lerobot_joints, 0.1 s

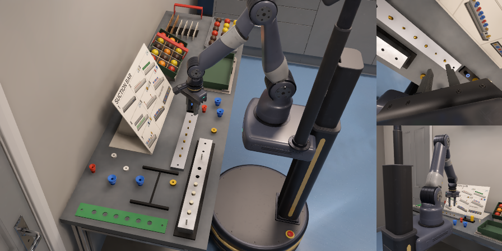R joints -14 27 108 1 44 -43, 407 89 113, 1 1 -100, 84 -55 0, 34. Torso joints 554. Base. Camera 227 1280 1213, 11 -70 -71, -98 -20 5
{"j1.pos": -14.1, "j2.pos": 27.4, "j3.pos": 108.0, "j4.pos": 0.6, "j5.pos": 44.2, "j6.pos": -43.0, "grip.pos": 31, "t1.pos": 554.3, "forward.pos": 0.0, "left.pos": 0.0, "turn_left.pos": 0.0}

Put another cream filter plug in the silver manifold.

{"j1.pos": -5.5, "j2.pos": 28.3, "j3.pos": 107.2, "j4.pos": -0.1, "j5.pos": 44.1, "j6.pos": -55.1, "grip.pos": 31, "t1.pos": 554.2, "forward.pos": 0.1, "left.pos": 0.0, "turn_left.pos": 0.0}
